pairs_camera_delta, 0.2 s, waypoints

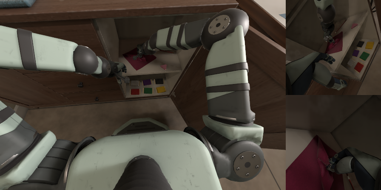R -20 -273 659, -8 27 96, -34 -91 23, 0, tips 12 32 106, 20 39 104, 5 41 107, -8 36 47. L -110 -97 505, 0 43 90, -18 89 -42, 64, tips 13 -2 104, 20 -77 105, 5 -79 105, -8 -34 55. Camera 948, 0 -42 -91

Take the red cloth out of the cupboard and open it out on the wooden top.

R: position x=+6 y=-13 z=+6 rotation rx=+2.9 ry=-5.8 rz=-7.8 thumb thumb_x=+3 thumb_y=+23 thumb_z=-10 index index_x=-3 index_y=-8 index_z=-4 middle middle_x=-2 middle_y=-12 middle_z=-7 ring ring_x=+0 ring_y=+0 ring_z=+0 | L: position x=+10 y=-6 z=+12 rotation rx=+0.4 ry=+0.3 rz=+0.7 grip=-9 thumb thumb_x=+0 thumb_y=-5 thumb_z=+0 index index_x=+0 index_y=+5 index_z=+0 middle middle_x=+0 middle_y=+7 middle_z=+0 ring ring_x=+0 ring_y=+0 ring_z=+0
